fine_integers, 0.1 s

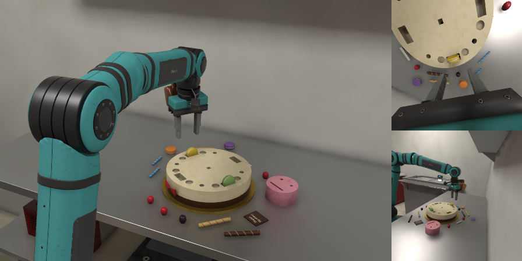R 779 51 932, 4 4 -100, -77 64 0, 51. Camera -293 -430 1489, 83 35 -43, 39 -92 1
77867,5065,93220,-13181,27989,273,5125

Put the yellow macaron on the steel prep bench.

76939,3519,91595,-14460,27815,20,5183
